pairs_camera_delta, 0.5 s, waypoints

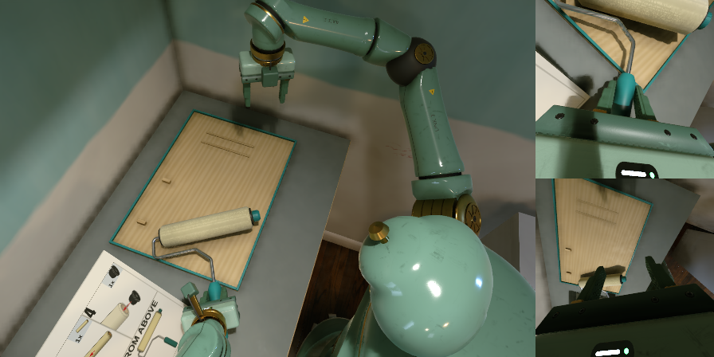R -7 -185 838, -5 53 84, 98 -13 14, 70. L -122 271 841, -5 -15 99, 98 -22 2, 31. Base. Camera 911, 5 -53 -84

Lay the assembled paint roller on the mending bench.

R: position x=+1 y=+0 z=+0 | L: position x=-6 y=+14 z=+11 rotation rx=-1.0 ry=-6.5 rz=+4.9 grip=-10 | base forward=+0 left=+0 turn_left=+0.0
